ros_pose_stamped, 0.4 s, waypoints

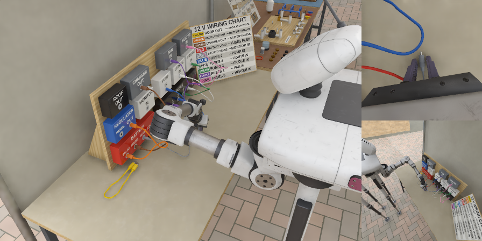R 673 -396 15, 11 -43 -90, -98 -21 -2, 24. Base. Camera 116 751 1051, 39 -69 -61, -88 -46 -4
pose: {position: {x: 0.6729, y: -0.3961, z: 0.0155}, orientation: {x: 0.755, y: -0.615, z: 0.182, w: 0.135}}
gripper: {position: 0.0237}
base: {forward: 0.0000, left: 0.0000, turn_left: 0.000}

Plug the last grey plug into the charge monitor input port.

pose: {position: {x: 0.6730, y: -0.3962, z: 0.0155}, orientation: {x: 0.756, y: -0.614, z: 0.182, w: 0.135}}
gripper: {position: 0.0000}
base: {forward: 0.0001, left: 0.0003, turn_left: 0.000}
